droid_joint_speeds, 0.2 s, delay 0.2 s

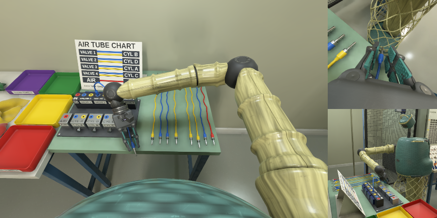R joints 88 9 79 104 122 94 -112, 439 143 857, -58 -28 -77, -44 90 0, 25. Torso joints 605. Camera 128 1 1450, 65 1 -76, 2 -100 0

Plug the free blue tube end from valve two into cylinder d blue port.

[0.00, 0.00, 0.00, 0.00, 0.00, 0.00, 0.00, 1.00, 0.000]
